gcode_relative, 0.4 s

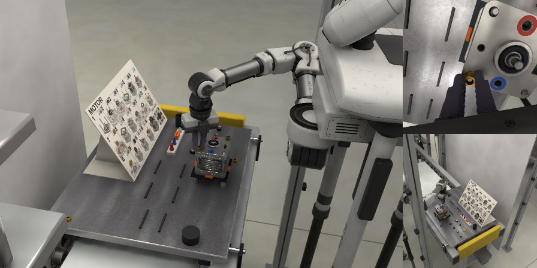R 556 -168 155, 0 0 -100, -90 -43 0, 14. Base. Camera 451 971 965, 7 -83 -56, -99 -11 3

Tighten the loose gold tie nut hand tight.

G91 G1 X-0.2 Y-0.3 Z-0.3 A0.1 B-0.2 C-17.0 S0.2
